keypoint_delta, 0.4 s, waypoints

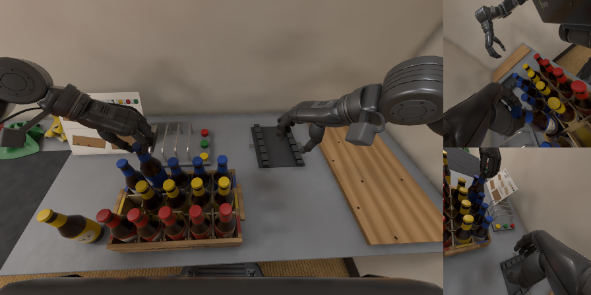R 179 334 277, -3 100 2, -70 -4 71, 43, tips 15 18 125, 21 76 125, 3 76 125, -13 76 121, -27 79 109. L -214 347 268, 6 100 8, -100 7 -4, 19, tips 15 -31 124, 21 -64 125, 4 -65 125, -13 -59 122, -28 -61 109. Base. Head 0 52. Camera 1435, 0 79 61, 100 0 0

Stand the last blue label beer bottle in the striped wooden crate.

R500500500497500503503500497t500501500i500500500m500500500r500500500l500499500 L499507500516500500487502499t501485495i499511496m500507497r500500500l500500500 B500500500 E499500
